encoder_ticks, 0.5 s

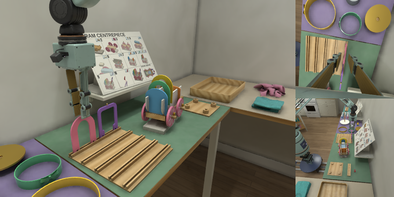R joints -21 53 76 0 51 -72, 905 342 171, 0 0 -100, 100 5 0, 32. Torso joints 192. Base. Camera 302 731 462, 57 -75 -34, -80 -61 0
1806,2655,2912,2051,2627,1233,32,192,0,0,2048

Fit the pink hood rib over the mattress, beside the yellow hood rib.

1806,2666,2917,2052,2610,1233,32,192,0,0,2048
